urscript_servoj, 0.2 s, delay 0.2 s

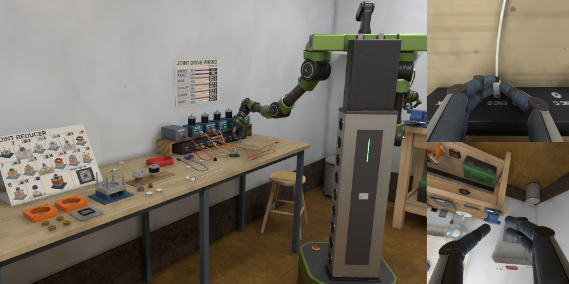R joints 23 3 138 -46 -80 -97, 493 -495 1092, 69 -41 -60, 34 91 -23, 24, tips 0 -21 145, 12 20 147, -12 20 146. L joints 32 42 52 -41 -96 -79, 585 618 854, 9 9 -99, -69 72 0, 6, tips 0 10 144, 12 -12 146, -12 -13 147. Torso joints 599. Base. Camera -1995 681 1443, 97 4 -24, 4 -100 0
servoj([0.3991, 0.0517, 2.4002, -0.7974, -1.3980, -1.7013]) # right
rq_move(206) # right
set_thumb([0.000, -0.021, 0.145]) # right
set_index([0.012, 0.020, 0.147]) # right
set_middle([-0.012, 0.020, 0.146]) # right
servoj([0.5519, 0.7377, 0.9070, -0.7079, -1.6674, -1.3760]) # left
rq_move(243) # left
set_thumb([0.000, 0.010, 0.144]) # left
set_index([0.012, -0.012, 0.146]) # left
set_middle([-0.012, -0.013, 0.147]) # left
set_torso([0.599])
set_base([0.000, 0.000, 0.0000])

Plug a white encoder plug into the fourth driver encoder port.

servoj([0.3962, 0.0528, 2.3979, -0.8002, -1.3984, -1.7000]) # right
rq_move(205) # right
set_index([0.012, 0.021, 0.147]) # right
set_middle([-0.012, 0.020, 0.147]) # right
servoj([0.5535, 0.7577, 0.8764, -0.7168, -1.6296, -1.3468]) # left
rq_move(255) # left
set_thumb([0.000, -0.003, 0.139]) # left
set_index([0.012, -0.003, 0.142]) # left
set_middle([-0.012, 0.000, 0.142]) # left
set_base([0.000, 0.000, -0.0001])
